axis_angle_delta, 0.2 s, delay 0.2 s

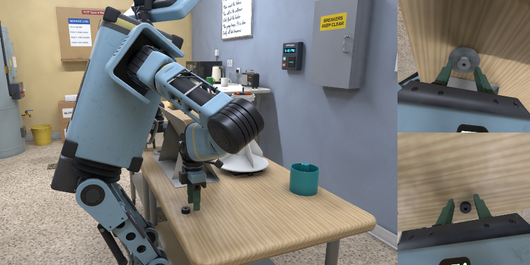R 177 -250 28, 0 0 -100, 0 -100 0, 45. L 224 430 36, 0 -17 -98, 100 0 0, 51. Base. Camera -125 -1123 494, 34 91 -24, 94 -35 -1

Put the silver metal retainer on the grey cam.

right position: 0.0 0.0 0.0
left position: -0.1 0.0 -1.3; rotation: 0.34 -0.76 -0.55 0.1; gripper: 4.5
